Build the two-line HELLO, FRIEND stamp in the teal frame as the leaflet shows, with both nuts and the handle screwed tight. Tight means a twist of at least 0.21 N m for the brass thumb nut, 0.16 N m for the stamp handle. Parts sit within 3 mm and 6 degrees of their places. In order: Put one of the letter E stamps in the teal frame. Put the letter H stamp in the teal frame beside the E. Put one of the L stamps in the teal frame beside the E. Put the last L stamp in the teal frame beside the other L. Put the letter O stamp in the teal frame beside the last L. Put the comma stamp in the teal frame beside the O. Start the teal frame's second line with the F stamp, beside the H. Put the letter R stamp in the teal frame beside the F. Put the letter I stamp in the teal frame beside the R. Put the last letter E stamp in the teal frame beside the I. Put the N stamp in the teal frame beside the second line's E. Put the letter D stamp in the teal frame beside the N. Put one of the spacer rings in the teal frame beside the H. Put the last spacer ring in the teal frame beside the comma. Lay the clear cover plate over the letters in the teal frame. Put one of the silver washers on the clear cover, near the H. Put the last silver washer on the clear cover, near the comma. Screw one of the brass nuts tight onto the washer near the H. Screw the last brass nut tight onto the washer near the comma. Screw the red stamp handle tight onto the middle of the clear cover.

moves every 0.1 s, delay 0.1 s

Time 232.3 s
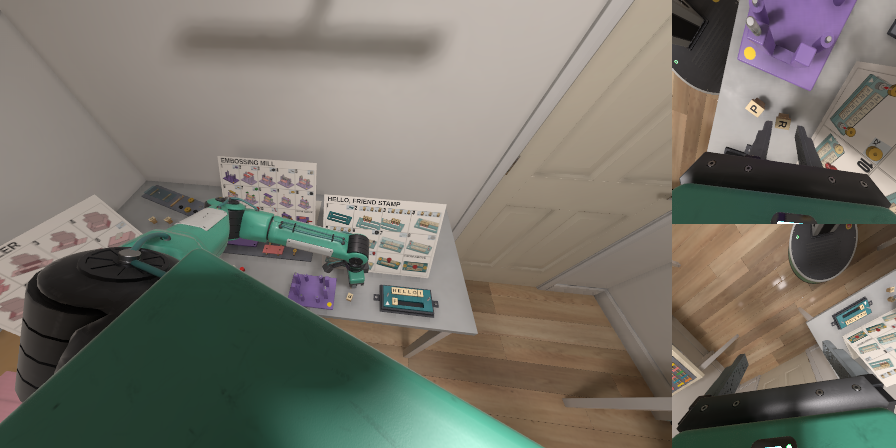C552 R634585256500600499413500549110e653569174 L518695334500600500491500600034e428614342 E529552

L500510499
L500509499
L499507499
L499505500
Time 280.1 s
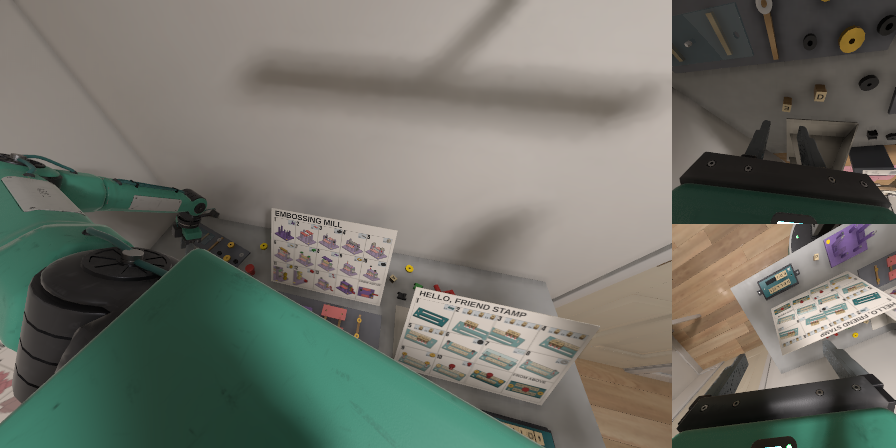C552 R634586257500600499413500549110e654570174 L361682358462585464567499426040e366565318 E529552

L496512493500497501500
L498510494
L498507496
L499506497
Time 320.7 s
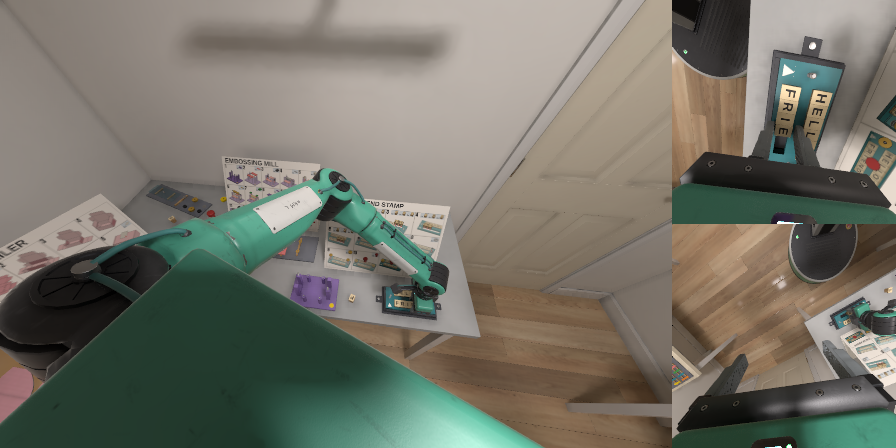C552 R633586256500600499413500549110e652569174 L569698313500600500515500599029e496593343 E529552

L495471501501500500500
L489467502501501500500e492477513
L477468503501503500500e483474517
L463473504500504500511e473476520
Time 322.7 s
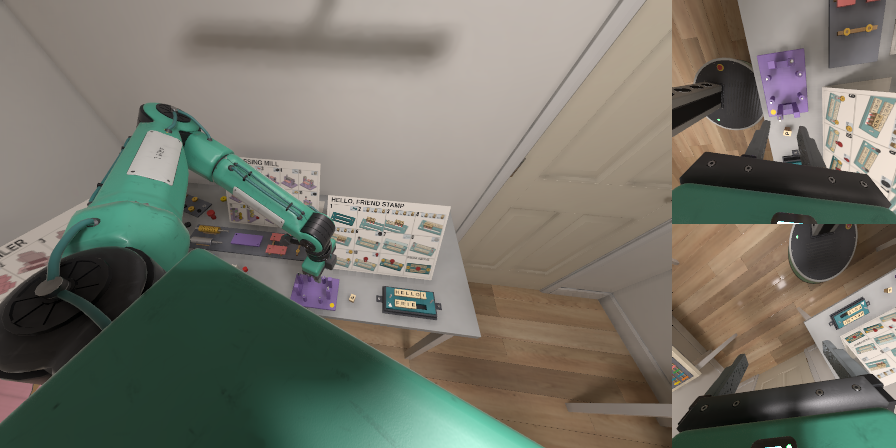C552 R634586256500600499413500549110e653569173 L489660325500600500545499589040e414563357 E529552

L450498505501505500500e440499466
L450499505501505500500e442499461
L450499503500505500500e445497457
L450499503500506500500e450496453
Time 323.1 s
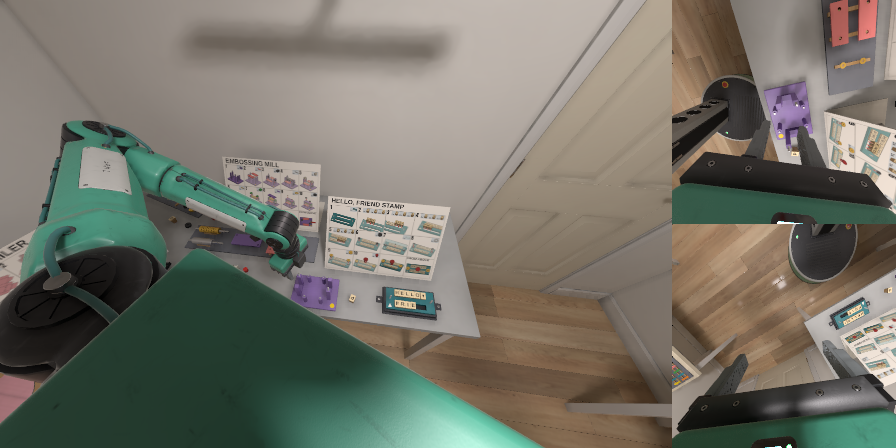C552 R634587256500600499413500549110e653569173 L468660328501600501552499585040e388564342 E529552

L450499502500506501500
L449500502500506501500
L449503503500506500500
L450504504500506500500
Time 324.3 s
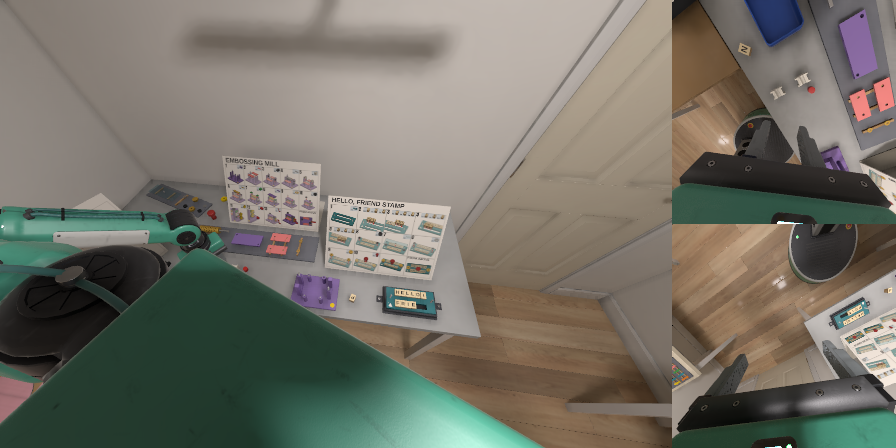C552 R634586257500600499413500549110e654570174 L405665333501600500573499568040e352552286 E529552

Re500500500 L453512502501507501500e498495486
L456515503500507501500e500497497
L459521502500506500500e501500504
L463524502500505500500e501502508
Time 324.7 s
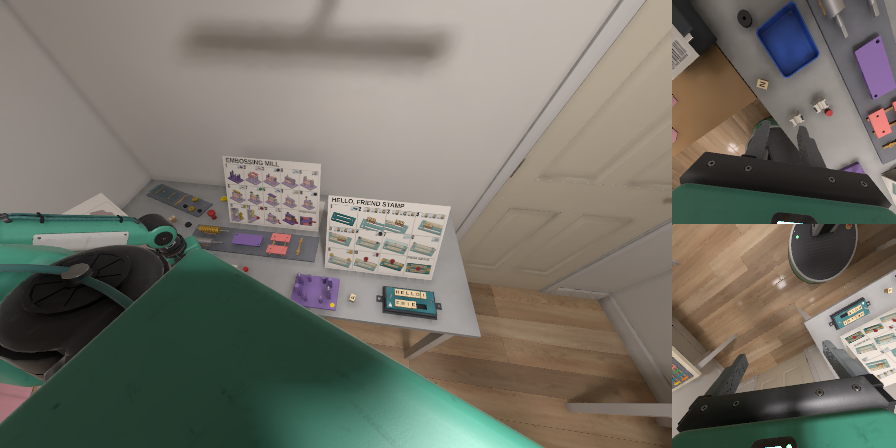C552 R634586257500600499413500549110e654569174 L385671335501600501579499561040e351549280 E529552

L469525501500504500500
L475523500500504501500e504502520
L481518498501503501500e505498522
L487513499e505497520
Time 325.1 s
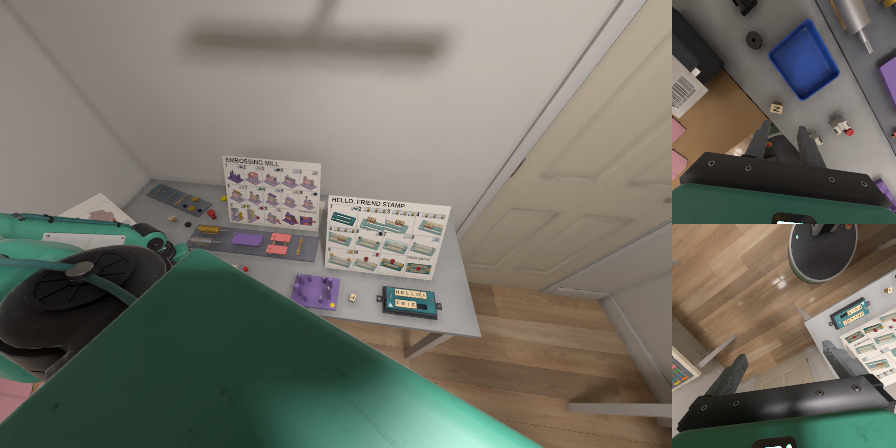C552 R634586257500600499413500549110e654570174 L372683335500600501583499555040e352550287 E529552

L493510499e504499516
L498510499500500500500e504502515
L500509500e505502516
L500508500e505502515
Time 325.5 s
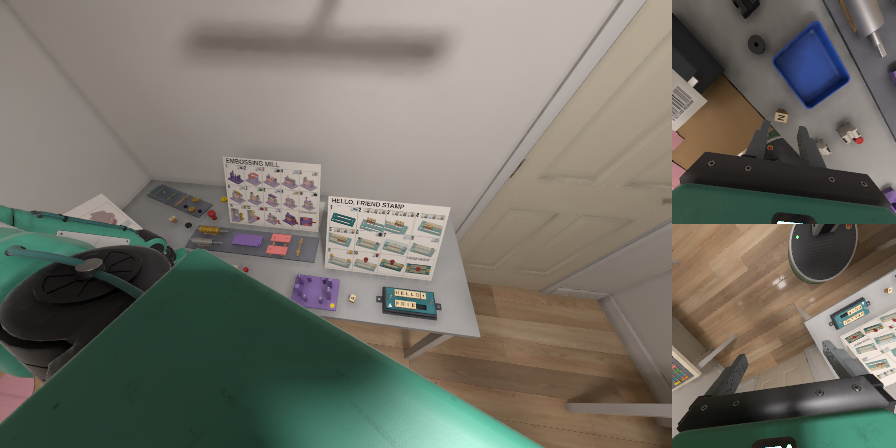C552 R634587257500600499413500549110e654570174 L370688335501600501584499555040e354551293 E529552

L500506499e504502512
L500504500
L500502499
hold
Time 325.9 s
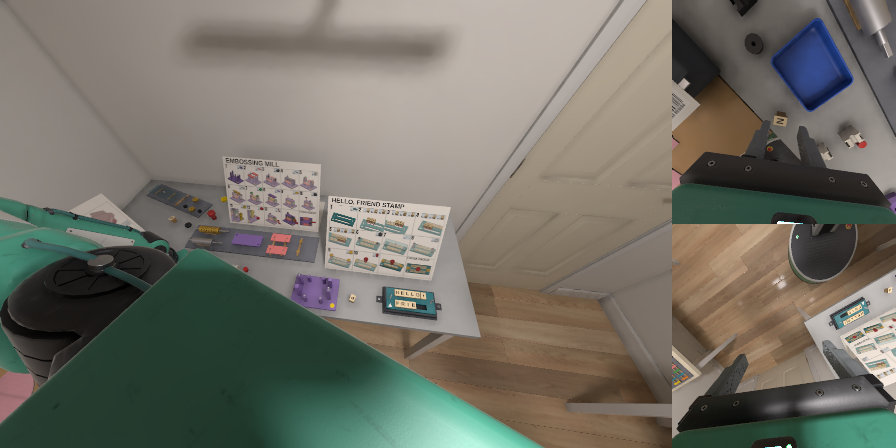C552 R634586257500600499413500549110e653570174 L370690335501600501584499555040e355551297 E529552

hold
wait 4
L501499498
hold
hold
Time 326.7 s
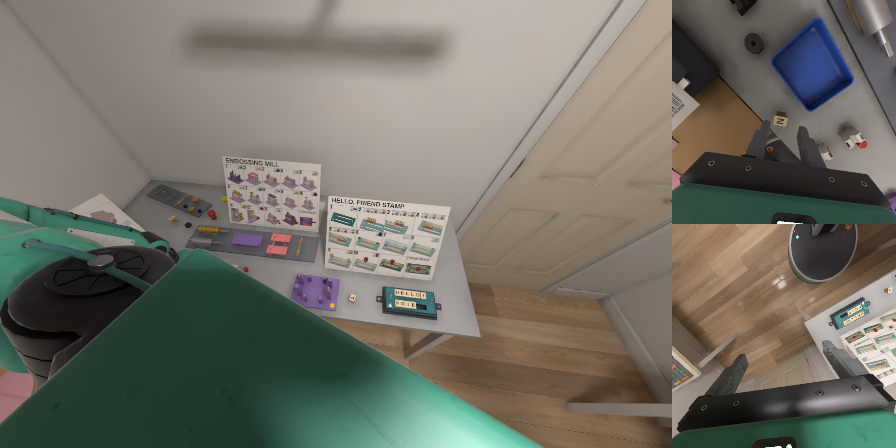C552 R634586257500600499413500549110e654570174 L370690335500600501584499555040e355551298 E529552

hold
L500502499500500500496
L500504499500501500500
L500507498e504502510
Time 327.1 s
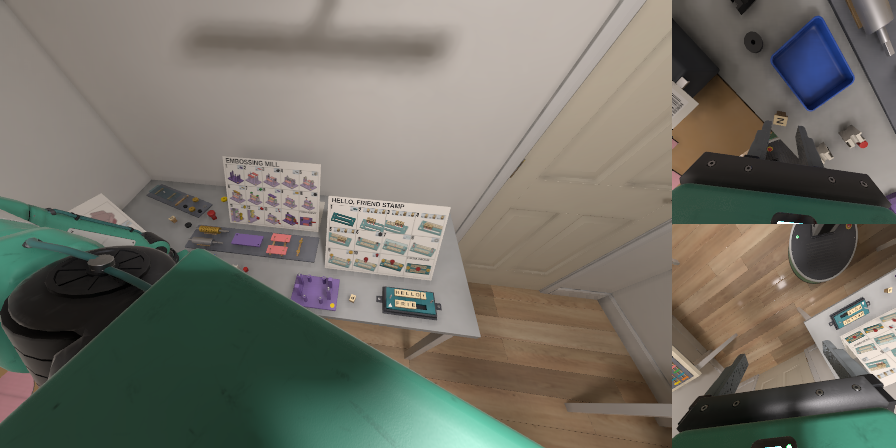C552 R634586257500600499413500549110e654570174 L370691335500600501584499555036e356551298 E529552

L500509496e506503514
L500511496500501500500
L501512496
L500512497500501500500
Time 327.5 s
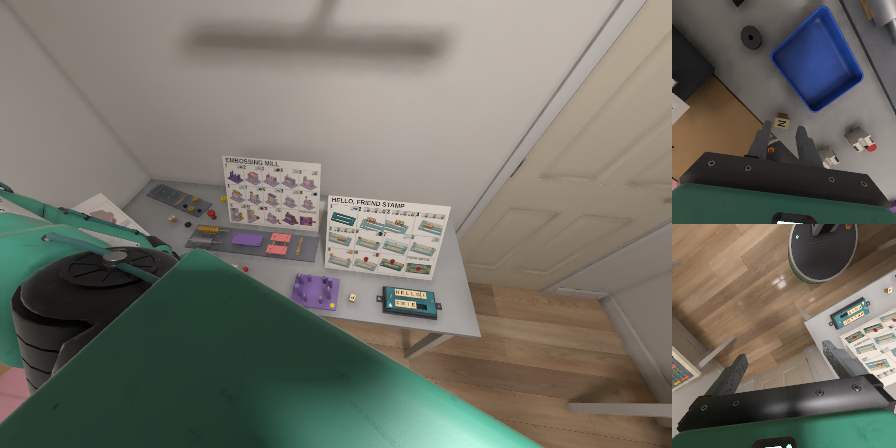C552 R634586257500600499413500549110e654570174 L370695334501600501584499554036e357552303 E529552

L499512497
L499511498
L501509498
L500505499
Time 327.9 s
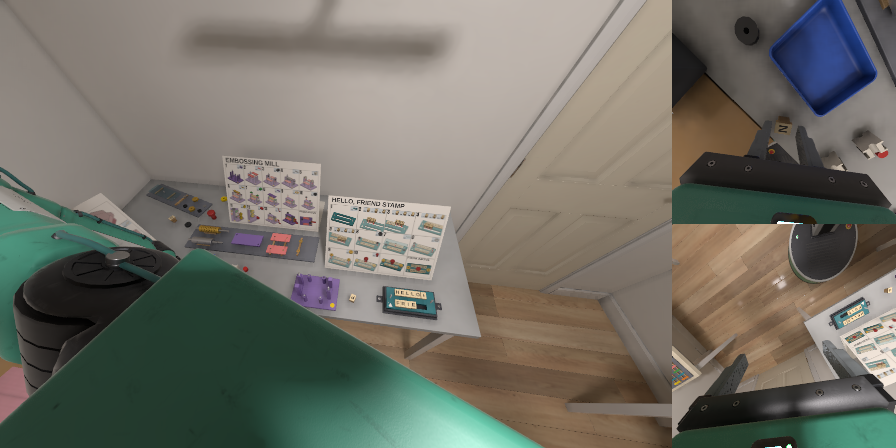C552 R634586257500600499413500549110e654570174 L370700333501600501585499553036e359556307 E529552

L500503499
hold
hold
hold
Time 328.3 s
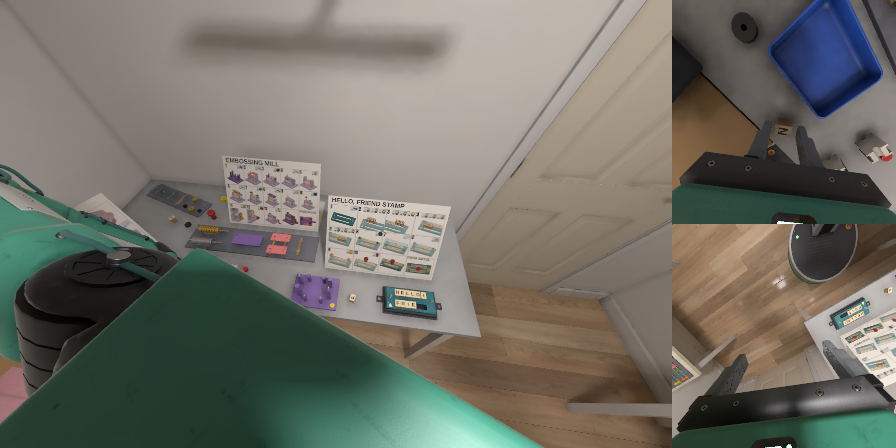C552 R634586257500600499413500549110e654570174 L370701333500600501585499553036e360557309 E529552

hold
hold
L499498499
L499497499500501500464
L499497499
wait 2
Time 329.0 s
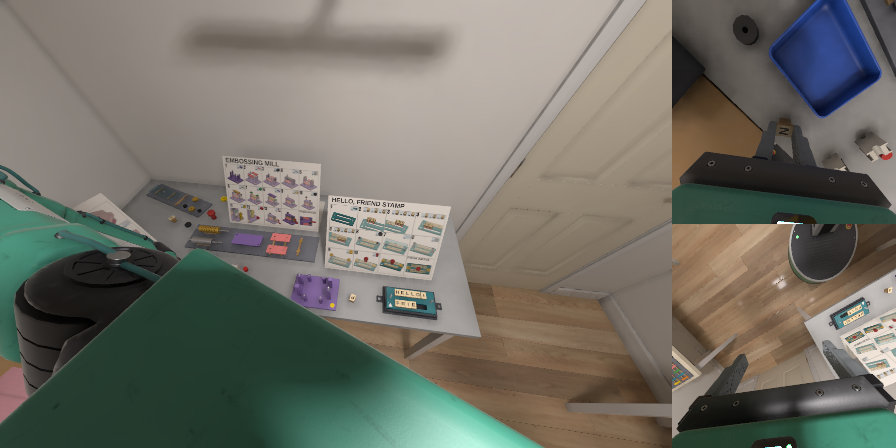C552 R634586257500600499413500549110e654570174 L370701333500600500585499552023e360557308 E529552

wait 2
L500491499
L501481498
L502470498501499500500
L505463499
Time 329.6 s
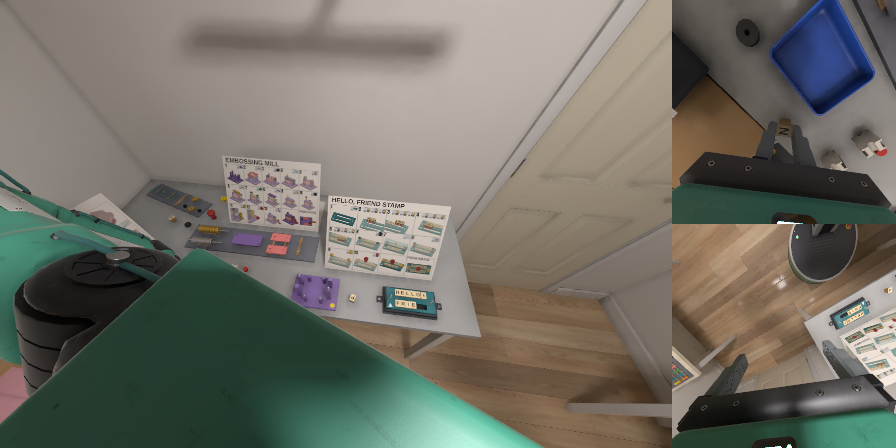C552 R634586257500600499413500549110e654570174 L370697333500600501585499552023e359554305 E529552

L514459500500496500500
L525460500499494500500
L533464500500493500500
L537468499500492499500
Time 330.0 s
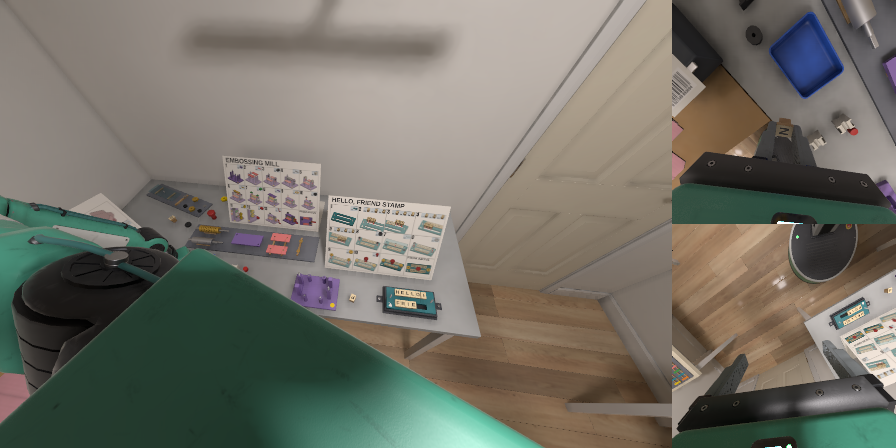C552 R634586257500600499413500549110e654570175 L378679334500600501582500558023e354543292 E529552

L541473500500491499500
L542477501500491500500
L544480501500492500500
L545483499500493499500
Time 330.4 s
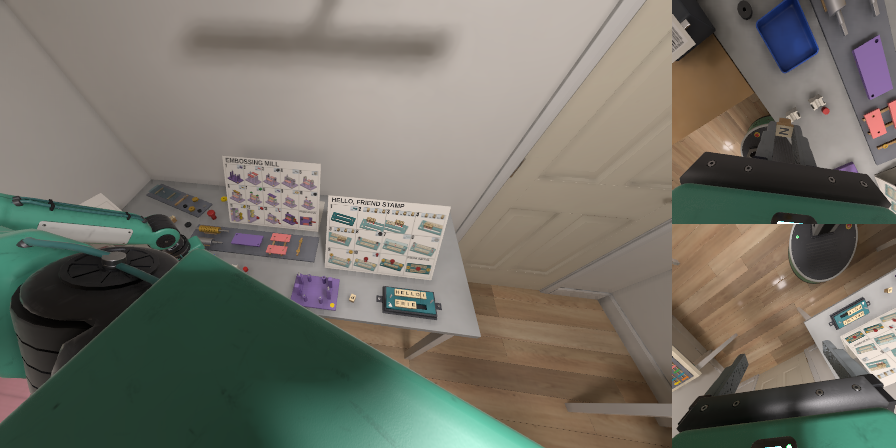C552 R634586257500600499413500549110e654570174 L392669334500600501575499566023e354542290 E529552

L548487496500493499500e501513510
L550491493500493500500
L550494493500493500500
L550495494500493500500
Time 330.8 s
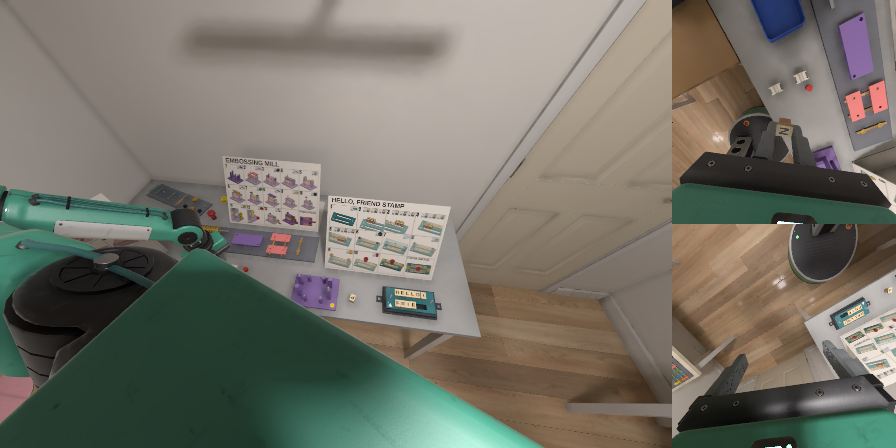C552 R634586257500600499413500549110e654570174 L415663332500600501566499575023e355548297 E529552

L550496495499493500500
L549496494499494499500
L550496494500494499500
L551497494500494500500
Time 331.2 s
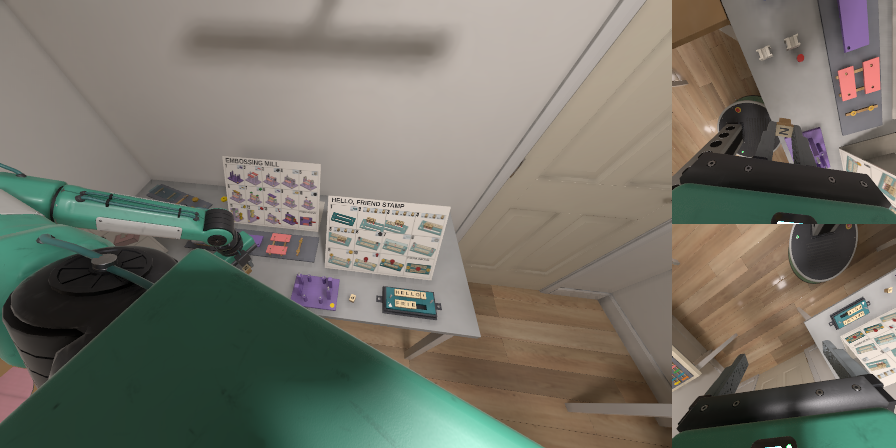C552 R634586257500600499413500549110e653570174 L434662330500600501560499580023e360555308 E529552

L551497495500494500500
L550497495500494500500e533524543
L549498496500494499500
L549498496500494499500
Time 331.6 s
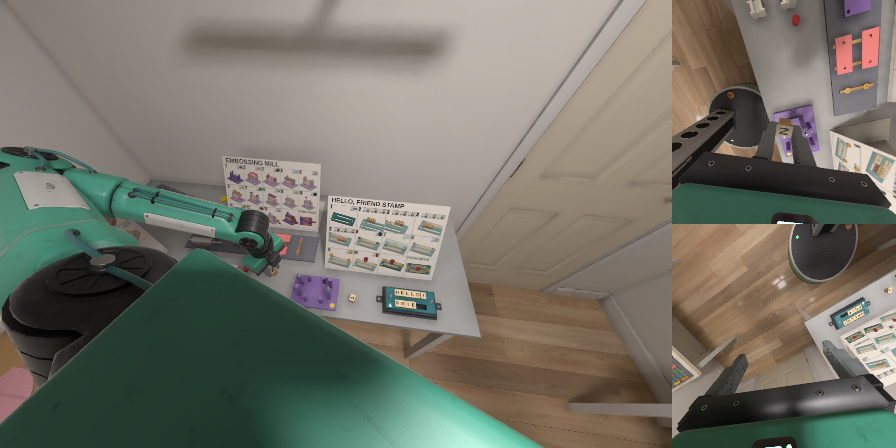C552 R634586257500600499413500549110e653570174 L455661328500600501552499585023e371566325 E529552

L548500493500494500500
L548501491500494500500
L548501490500494500500
L549501491500494500500e552522529
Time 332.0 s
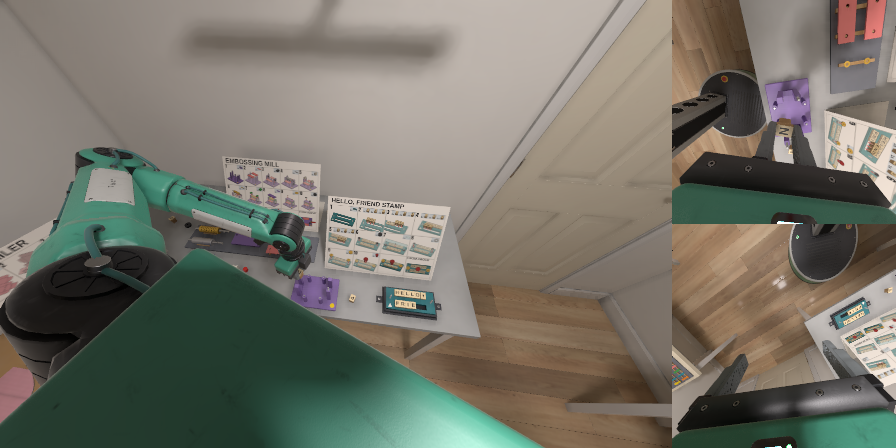C552 R634587257500600499413500549110e653569173 L476661326500600501544499590023e389577341 E529552

L549501492500495499500e554519526
L549501494500495499500e553518521
L548501494500495500500e552518516
L548501495500494500500
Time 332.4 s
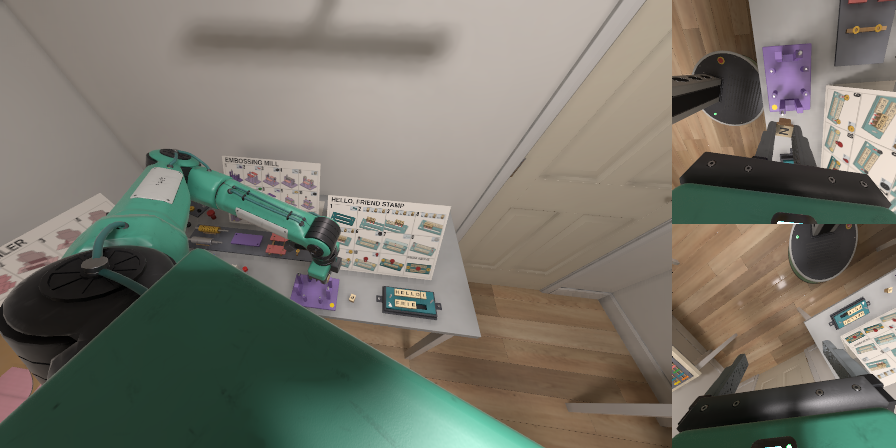C552 R634586257500600499413500549110e653569174 L497661322500600501537499593023e411585351 E529552

L548503496501495499500
L547505496501495499500
L547507495500495499500
L548509493500496500500
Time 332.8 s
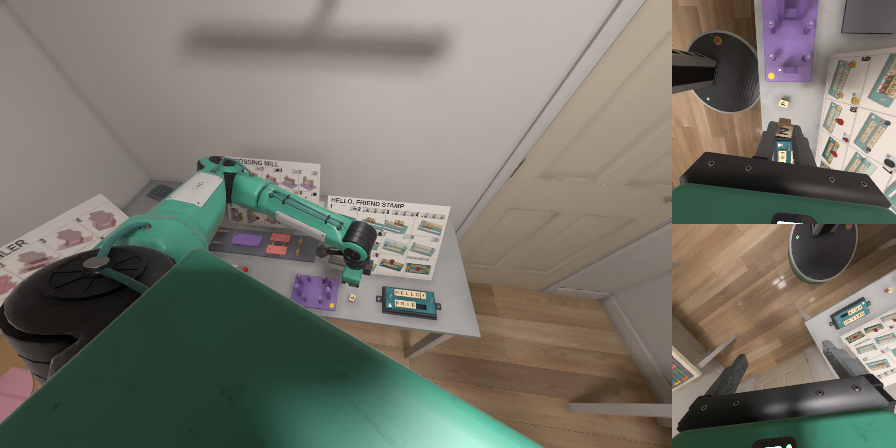C552 R634586256500600499413500549110e653569174 L518663320500600501529499596023e433593355 E529552

L548510491500497500500e552512497
L548510491500497499500
L547510493500496499500
L546513493500496499500
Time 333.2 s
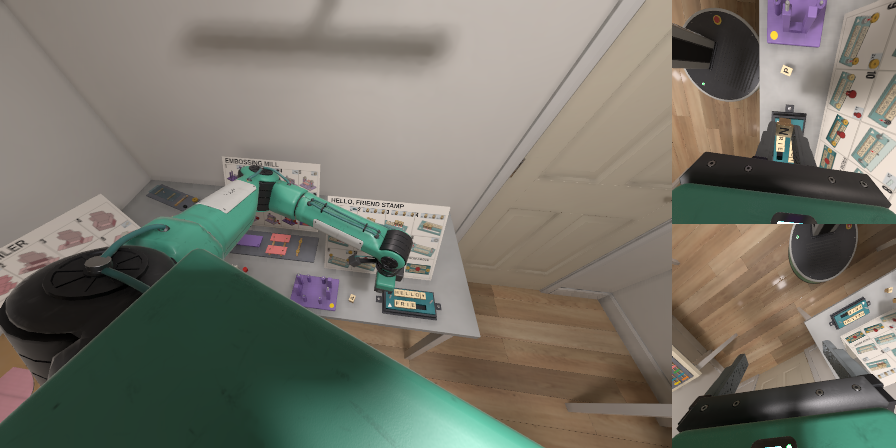C552 R634587256500600499413500549110e652569173 L539668317500600501524500597023e454599353 E529552

L546514494501497499500
L545514494501497499500
L545514493500497499500
L544514494500497499500e542506482
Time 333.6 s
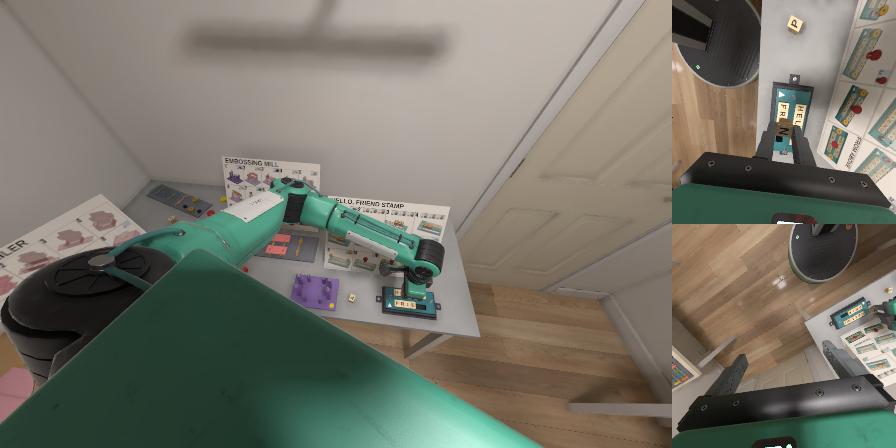C552 R634587256500600499413500549110e652569173 L559674314500600501519499598023e473604347 E529552

L536516496
L525517498501499499500
L511517499
L501516499
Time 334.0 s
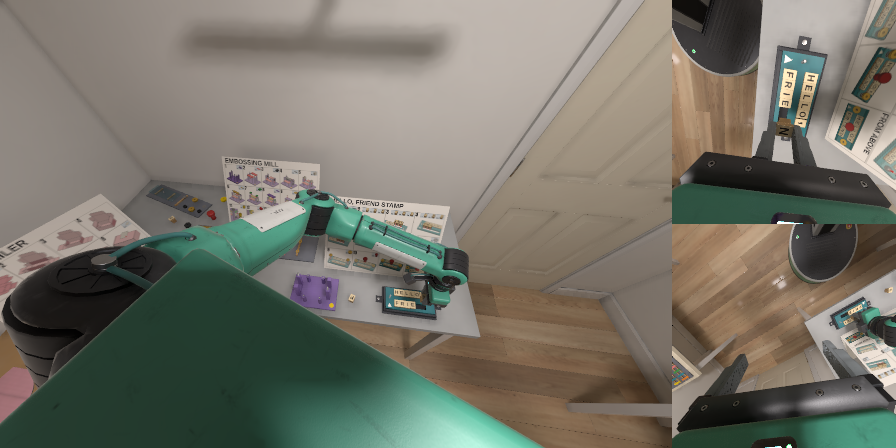C552 R633586256500600499413500549110e652569174 L574681312500600501516499599023e487607340 E529552

L497514499
L498512499
L499511499
L499509499
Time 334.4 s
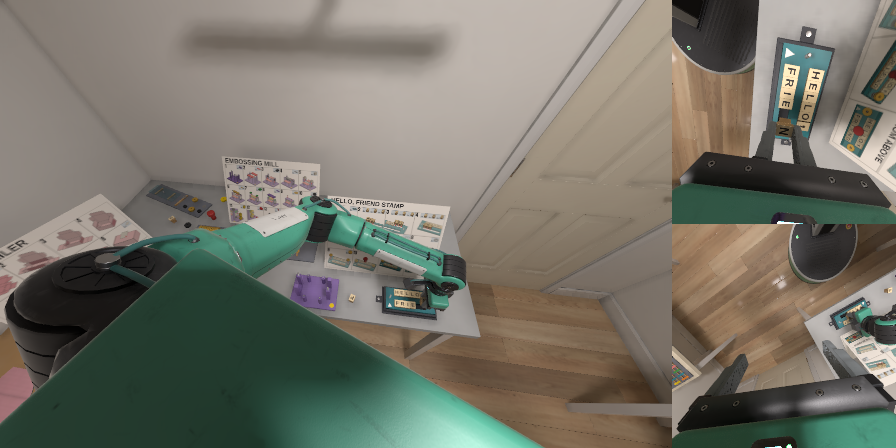C552 R633586256500600499413500549110e653569174 L575687312500600501515499599023e488610338 E529552

L499507499500499500500
L499505500
L498504500
L498503500
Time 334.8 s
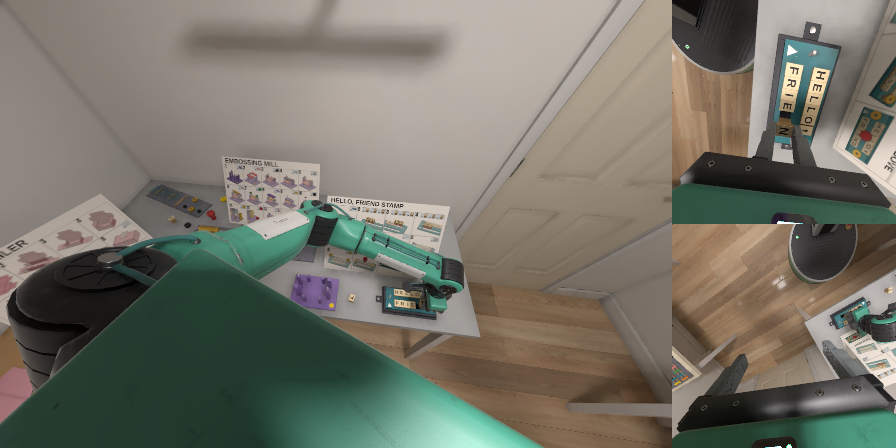C552 R633586256500600499413500549110e652569174 L575691312500600501515499599023e488612336 E529552

hold
hold
L499499499
hold
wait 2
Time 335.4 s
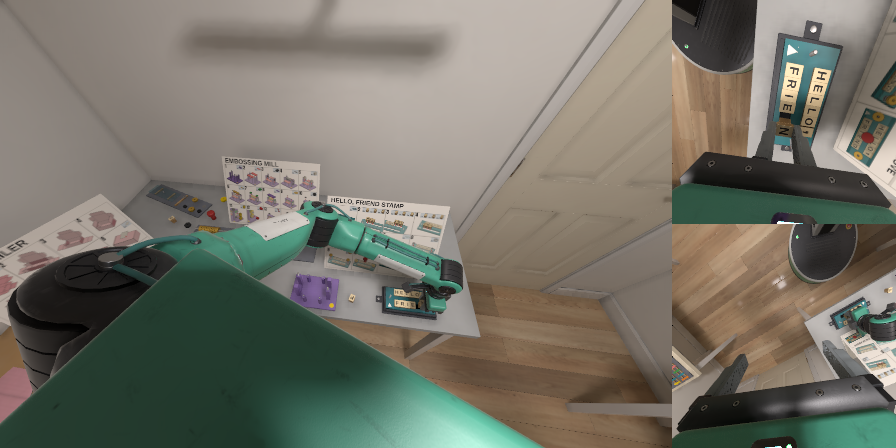C552 R633586256500600499413500549110e652569174 L575692312500600501515499599023e488612336 E529552

hold
hold
L498499500
L497499500
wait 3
L499500500
L498502500499500500500
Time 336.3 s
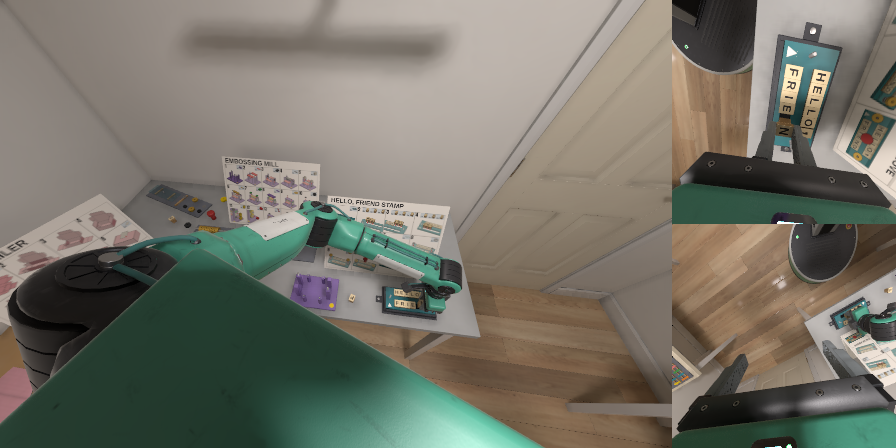C552 R633586256500600499413500549110e652569174 L575692312500600501515499599023e488612336 E529552

L498503500
L498503500
L498503499500501500500
hold
